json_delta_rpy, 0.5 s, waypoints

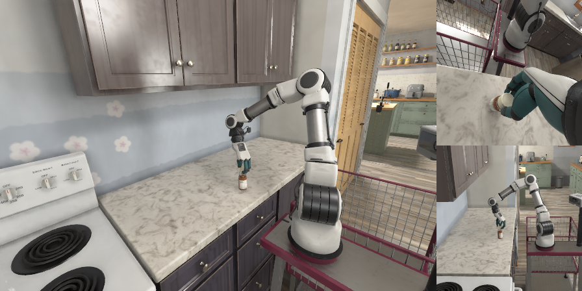R 171 -498 118, -12 -23 -97, 42 87 -26, 30, tips 15 24 124, 25 69 125, 8 69 126, -10 43 56. Camera 891 77 531, -66 -69 -30, -71 70 -4

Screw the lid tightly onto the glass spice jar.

{"arm": {"position": {"x": -0.6, "y": -0.6, "z": -3.3}, "rotation": {"roll": 6.3, "pitch": -3.1, "yaw": -0.1}, "grip": 0.15, "thumb": {"thumb_x": 5.1, "thumb_y": 41.3, "thumb_z": -18.2}, "index": {"index_x": -4.1, "index_y": -22.9, "index_z": -8.0}, "middle": {"middle_x": -2.1, "middle_y": -21.8, "middle_z": -9.3}, "ring": {"ring_x": 0.0, "ring_y": -0.9, "ring_z": 0.0}}}
